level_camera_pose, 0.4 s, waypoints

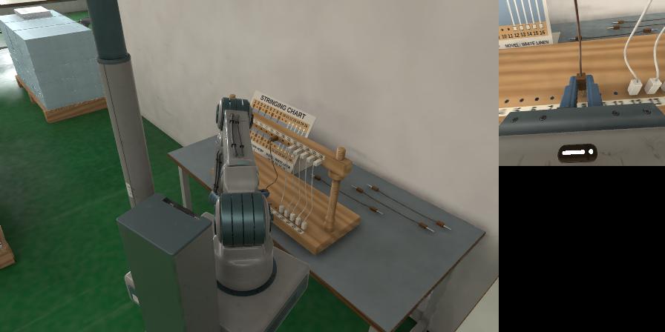R 59 884 1144, 73 33 60, 64 0 -77, 13. Base. Camera 977, 0 55 83, 100 0 0
R515721536573533560564500423013 B500500500

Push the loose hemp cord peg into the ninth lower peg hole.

R515724536572535560564500423000
